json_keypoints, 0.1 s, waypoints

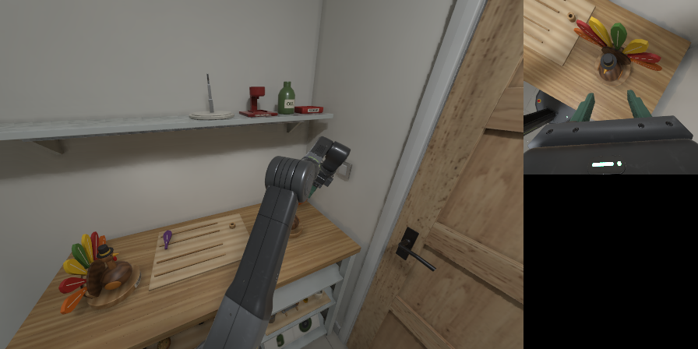R 496 -525 1141, 31 22 -92, 56 -83 0, 60. Base. Camera -83 -37 1569, 84 -34 -42, -37 -93 0
{"arm": {"points": [458.0, -551.3, 1252.2, 473.2, -492.0, 1141.5, 518.2, -558.2, 1141.2]}, "base": [0.0, 0.0, 0.000]}

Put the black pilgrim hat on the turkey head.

{"arm": {"points": [422.1, -576.9, 1275.3, 427.3, -503.6, 1165.0, 490.7, -596.7, 1163.6]}, "base": [0.0, 0.2, 0.000]}
